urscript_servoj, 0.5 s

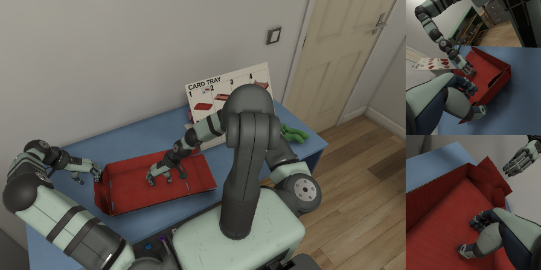R joints 110 14 49 99 16 -1 -69, 478 38 14, 0 0 -100, 39 92 0, 47, tips 11 8 104, 18 67 105, 3 69 105, -10 70 102. L joints 127 31 6 71 -27 -71 -94, 525 276 128, 0 0 -100, 20 98 0, 33, tips 12 -16 104, 18 -62 106, 4 -62 106, -10 -62 102. Torso joints 741. Base. Camera -152 192 911, 62 -34 -71, -48 -88 0
servoj([1.9190, 0.2386, 0.8496, 1.7359, 0.2778, -0.0206, -1.2042]) # right
rq_move(107) # right
set_thumb([0.011, 0.008, 0.104]) # right
set_index([0.018, 0.067, 0.105]) # right
set_middle([0.003, 0.069, 0.105]) # right
set_ring([-0.010, 0.070, 0.102]) # right
servoj([2.2216, 0.5334, 0.1118, 1.2363, -0.4765, -1.2349, -1.6435]) # left
rq_move(151) # left
set_thumb([0.012, -0.016, 0.104]) # left
set_index([0.018, -0.062, 0.106]) # left
set_middle([0.004, -0.062, 0.106]) # left
set_ring([-0.010, -0.062, 0.102]) # left
set_torso([0.741])
set_base([0.000, 0.000, 0.0000])

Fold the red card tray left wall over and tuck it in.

servoj([1.9026, 0.2361, 0.8421, 1.7308, 0.2728, -0.0151, -1.2119]) # right
rq_move(108) # right
set_thumb([0.012, 0.010, 0.105]) # right
set_index([0.018, 0.069, 0.106]) # right
servoj([2.2115, 0.5180, 0.1126, 1.2578, -0.4781, -1.2016, -1.6415]) # left
rq_move(150) # left
set_thumb([0.013, -0.016, 0.104]) # left
set_index([0.018, -0.062, 0.105]) # left
set_base([0.000, 0.000, 0.0002])
